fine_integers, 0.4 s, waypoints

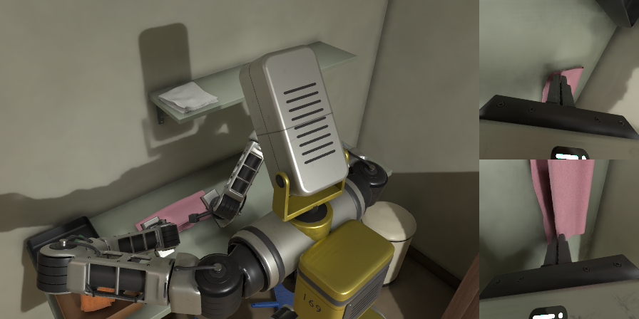R 461 -54 21, 69 -21 -69, 72 11 69, 2. L 473 157 20, 70 -9 -71, 71 -1 70, 2. Base. Camera -303 468 917, 61 -52 -60, -65 -76 0
46064,-5384,2067,16646,17021,4730,176,47332,15697,2003,17774,16992,6358,178,0,0,0

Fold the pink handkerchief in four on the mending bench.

46124,-5359,2057,16667,17030,4714,25,47319,15761,2002,17789,17000,6349,0,-1,-1,0
